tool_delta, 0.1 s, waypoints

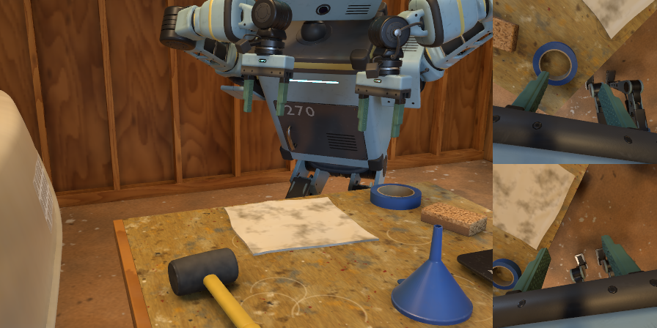R 37 217 1205, -9 99 -12, -85 -2 52, 74. L 290 257 1160, -5 100 -2, -71 -2 70, 72. Camera 1179, 0 28 96, 100 1 0

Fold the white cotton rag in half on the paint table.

R533501525500506502490 L520521522499502511490
